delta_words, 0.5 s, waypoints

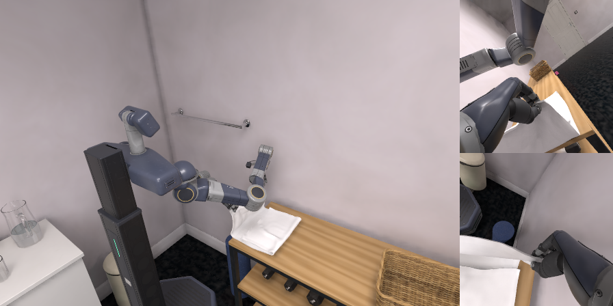R 102 847 1340, 19 96 -22, -49 29 82, 0, tips 12 38 124, 21 51 126, 4 54 125, -12 54 121, -28 49 109. L -58 846 1145, 41 85 -33, -66 53 53, 0, tips 15 -45 122, 19 -59 126, 3 -55 124, -13 -51 122, -27 -53 109. Camera 999, -4 42 91, 100 8 0

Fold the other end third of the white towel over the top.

R right 49 up 1 near 40 tipaway 7 cw 4 tipleft 4t504515495i499487495m500497499r500500500l500500500 L right 49 up 1 near 40 tipaway 2 tipleft 2 open 1t504477488i501520492m501506497r500500500l500499500
